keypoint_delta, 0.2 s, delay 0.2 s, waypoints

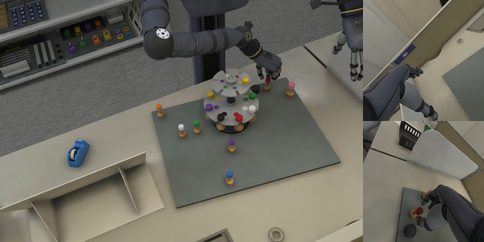R 231 963 977, 0 100 1, 98 0 -18, 18, tips 15 24 124, 15 70 126, 6 43 74, -10 40 66, -22 40 59. L 405 743 784, 0 100 0, -21 0 98, 96, tips 15 12 123, 21 -106 124, 4 -106 125, -13 -107 122, -28 -104 102. Camera 1045, -8 77 63, 99 10 0

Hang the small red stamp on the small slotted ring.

R501509501494499499503499497t500500500i499501500m500500500r500500500l501500499 L500499500
